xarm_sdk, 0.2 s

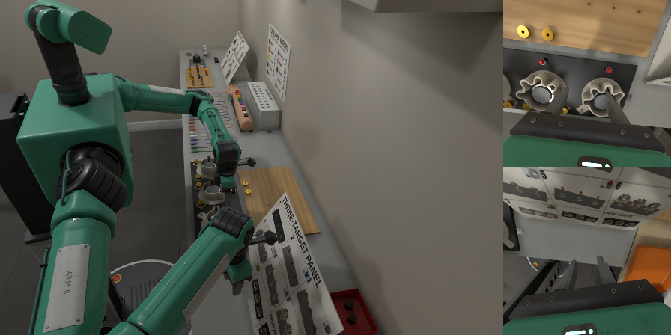R 336 -424 197, 0 0 -100, 15 -99 0, 38. L 441 -23 94, 0 0 -100, -21 -98 0, 70. Base. Camera 215 -825 900, 29 73 -62, 94 -34 3
right.set_servo_cartesian([336.5, -424.4, 197.3, -179.9, 0.2, 8.4])
right.set_gripper_position(296)
left.set_servo_cartesian([441.3, -23.2, 93.7, -179.9, 0.1, -11.9])
left.set_gripper_position(543)
base.move(0.0, 0.0, 0.0)

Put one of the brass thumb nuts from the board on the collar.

right.set_servo_cartesian([336.4, -424.6, 197.4, -179.9, 0.2, 8.4])
left.set_servo_cartesian([480.4, 5.6, 95.3, -179.8, 0.2, -14.5])
left.set_gripper_position(419)
